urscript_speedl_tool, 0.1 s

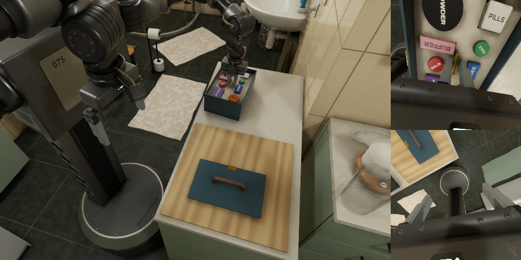R -157 408 368, 0 100 0, -50 0 -86, 110. L 177 765 937, 0 100 0, 92 -1 -39, 16. Camera 868, 0 77 64, 100 0 0

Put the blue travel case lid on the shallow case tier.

speedl(in_tool([0.000, 0.000, 0.000, 0.00, 0.00, 0.00]), a=5) # right
rq_move(0) # right
speedl(in_tool([-0.021, 0.013, -0.104, -0.01, 0.00, 0.09]), a=5) # left
rq_move(219) # left
